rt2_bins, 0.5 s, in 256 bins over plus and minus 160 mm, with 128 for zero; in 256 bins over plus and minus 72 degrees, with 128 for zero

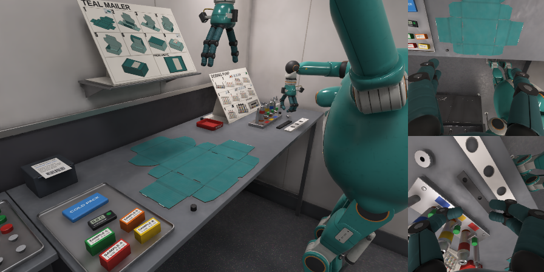R 410 -295 79, -1 3 -100, -78 62 3, 43, tips 0 -31 130, 12 29 131, -12 29 130. L 395 378 398, 1 0 -100, 0 -100 0, 126, tips 0 75 145, 12 -74 147, -12 -74 147. Base. Camera -34 1007 461, 57 -72 -38, -78 -62 0

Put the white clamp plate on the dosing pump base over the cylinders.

0 83 117 108 124 127 184 169 128 128 127 128 128 128 128 128 128 128 128 128 128 128 128 0 128 128 128 128 128 128 128 128 128 128 128 128
